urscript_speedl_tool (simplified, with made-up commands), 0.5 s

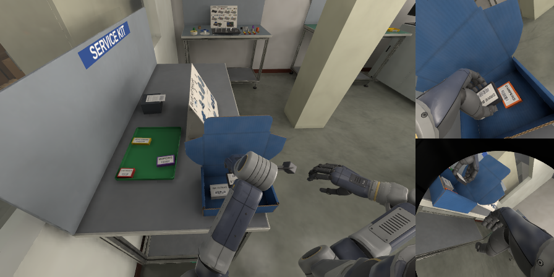R 394 537 306, -29 87 40, -69 -48 53, 44, tips 15 18 125, 21 76 126, 4 77 126, -13 77 122, -27 79 109. L 112 514 318, 0 100 -1, 7 -1 -100, 49, tips 15 -13 124, 21 -78 125, 4 -78 125, -13 -77 121, -28 -90 109. Base. Camera 1475, 0 71 71, 100 0 0

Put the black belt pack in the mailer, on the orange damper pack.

right: speedl(in_tool([0.000, 0.000, 0.000, 0.00, 0.00, 0.00]), a=5)
right: rq_move(139)
right: set_thumb([0.000, 0.000, 0.000])
right: set_index([0.000, 0.000, 0.000])
right: set_middle([0.000, 0.000, 0.000])
right: set_ring([0.000, 0.000, 0.000])
right: set_little([0.000, 0.000, 0.000])
left: speedl(in_tool([0.075, 0.000, 0.088, 0.01, -0.01, 0.01]), a=5)
left: rq_move(163)
left: set_thumb([0.000, 0.000, 0.000])
left: set_index([0.000, 0.000, 0.000])
left: set_middle([0.000, 0.000, 0.000])
left: set_ring([0.000, 0.000, 0.000])
left: set_little([0.000, 0.000, 0.000])
set_base([0.000, 0.000, 0.000])
